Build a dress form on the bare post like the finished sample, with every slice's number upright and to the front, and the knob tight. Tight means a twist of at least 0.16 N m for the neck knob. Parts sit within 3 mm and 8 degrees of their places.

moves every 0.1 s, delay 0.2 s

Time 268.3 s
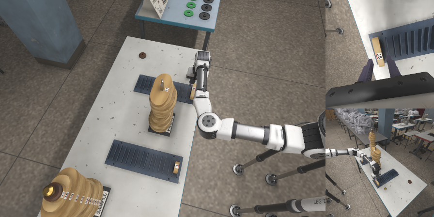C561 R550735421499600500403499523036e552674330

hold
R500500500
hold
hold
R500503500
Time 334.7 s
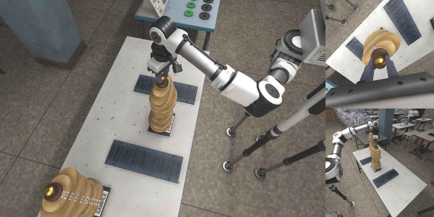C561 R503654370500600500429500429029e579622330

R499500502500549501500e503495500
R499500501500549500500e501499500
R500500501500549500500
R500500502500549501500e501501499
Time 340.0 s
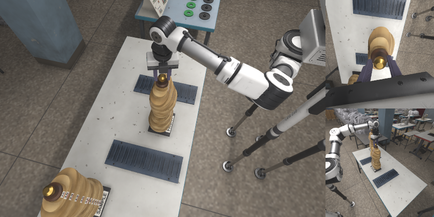C561 R504654371500600501598500521039e583613331

R500500500501489500500
R500500500500497500500
R500500500
hold
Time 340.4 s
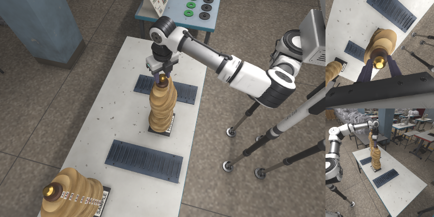C561 R504654371499600501583500556039e584611332

hold
hold
R500500500500500500461
hold
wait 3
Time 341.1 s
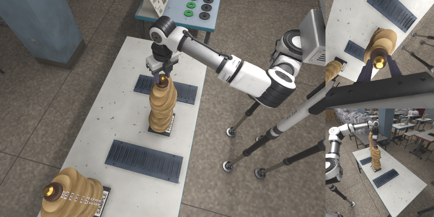C561 R504654371499600501583500556039e584611332

hold
R500500500500502500500
R500500500500509500500
R501500500500518500500
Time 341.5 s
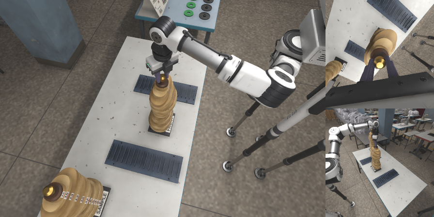C561 R503654371499600501583500556029e584611332

R500500500500531500500e498507497
R500500500500542500500
R500500500500548500500
R500501500500549500500e496511498
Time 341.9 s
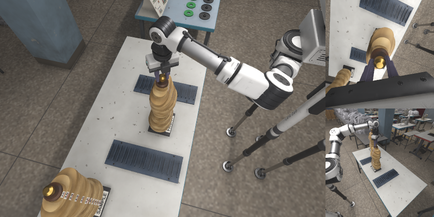C561 R504654371500600501596500527029e583613331

R500501500500549500500
R500501500500549500500
R500501500500549501500e497511497
R500501499500549501500
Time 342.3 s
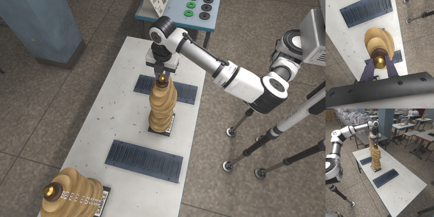C561 R504654371500600501592500461029e581618330

R500501499500549500500e497507499
R500501500500548500500
R500500500500548500500e501499500
R500500500500549500500e502496500
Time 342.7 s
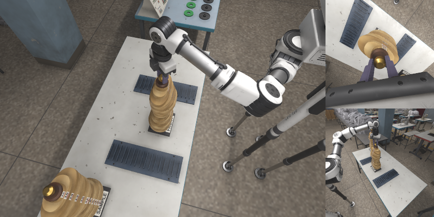C561 R504654371500600501547500412029e579622329

R499500500500549501500
R499500500500549500500e498507499
R499501500500549500500e502498500
R499501500500549501500e503494500
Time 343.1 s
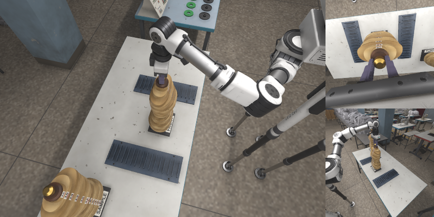C561 R504654371500600500481500402029e579622329

R499501500500549501500
R499500500500549500500e497506500
R499500501500549500500e502498500
R499500501500549501500e502496500
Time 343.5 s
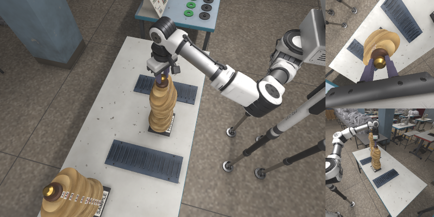C561 R503654370500600500424500436029e579622329

R499500501500549501500e500500500
R500500501500549501500
R500500501500549501500e501498500
R500500500500549501500e502495500
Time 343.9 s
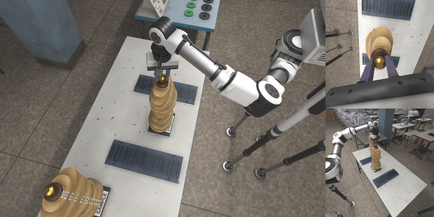C561 R503654371500600500400500498029e579622329

R500500500500549501500
R500500500500549500500e498507499
R500500500500549500500e501497500
R500500500500549500500e503494500
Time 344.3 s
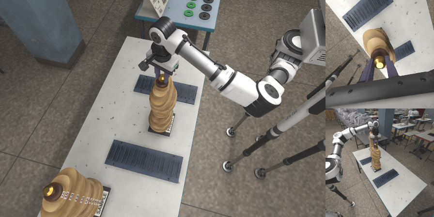C561 R503654371500600500416500554029e579622329

R500500500500549500500
R500500500500547500500e498507499
R500500500500539500500
R500500500500528500500
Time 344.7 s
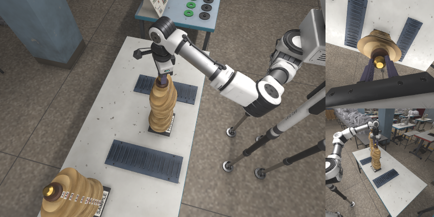C561 R503654371500600500477500597029e579622329

R500500500500515500500
hold
hold
hold
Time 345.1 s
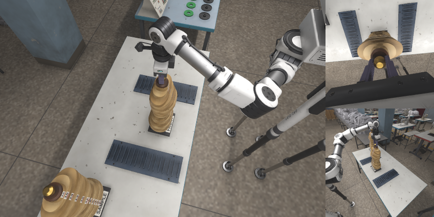C561 R503654371500600500510500599029e578625329

R500500500500500500515
R500500500500500500510
hold
hold
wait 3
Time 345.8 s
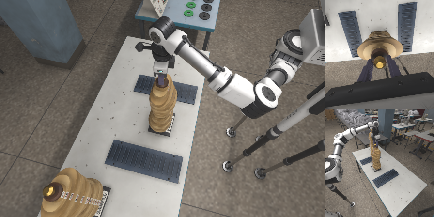C561 R503654371500600500511500599044e578625329

hold
R500500500500494500500e503498499
R500500500500485500500
R500500500500472500500e504493500
R500500500500458500500
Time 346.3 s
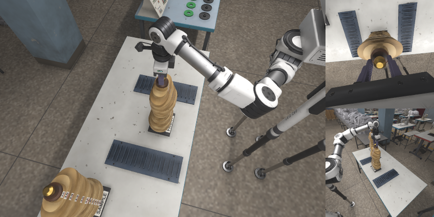C561 R503654371499600500508500600039e578625329

R500500500500448500500e505488501
R500500500500444500500
R500500500500444500500e506488501
R500501500501444500500
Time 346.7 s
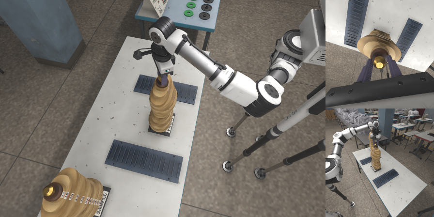C561 R503655371500600500457500590039e579622330

R500500500500444500500e506487502
R500500500500444500500
R501499500500444500500e506484503
R501500500501444500500
